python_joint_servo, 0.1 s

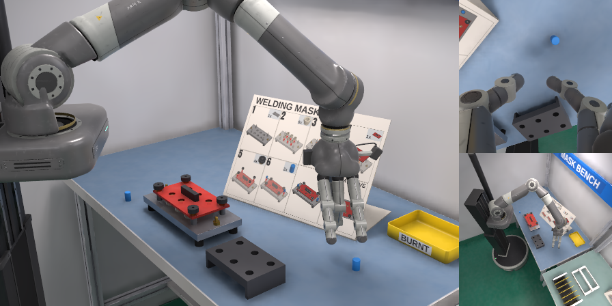R joints -30 62 -51 92 38 65 31, 655 -41 118, -1 0 -100, 2 -100 0, 33, tips 0 -29 176, 30 125 157, 0 27 178, -30 124 157. Torso joints 892. Base. Camera 397 -1122 685, 4 93 -36, 100 -5 -3
arm.servo_j([-0.529, 1.075, -0.890, 1.601, 0.662, 1.140, 0.543])
arm.gripper.move(0.033)
arm.move_thumb(0.000, -0.029, 0.176)
arm.move_index(0.030, 0.125, 0.157)
arm.move_middle(0.000, 0.027, 0.178)
arm.move_ring(-0.030, 0.124, 0.157)
torso.move(0.892)
base.move(0.000, 0.000, 0.000)

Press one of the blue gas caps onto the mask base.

arm.servo_j([-0.424, 1.162, -0.857, 1.445, 0.658, 1.164, 0.531])
arm.move_index(0.030, 0.125, 0.156)
arm.move_middle(0.000, 0.028, 0.177)
